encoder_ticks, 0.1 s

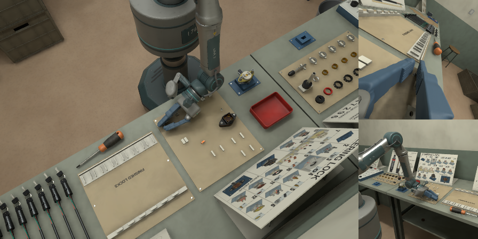R joints 28 57 112 -105 65 -23, 415 -451 20, -14 -92 -37, -98 7 19, 10. Torso joints 165. Camera 792 -682 964, -33 28 -90, 72 69 -5
2367,2695,3322,857,2787,1783,10,165

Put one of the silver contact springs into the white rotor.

2367,2696,3323,854,2789,1789,6,165
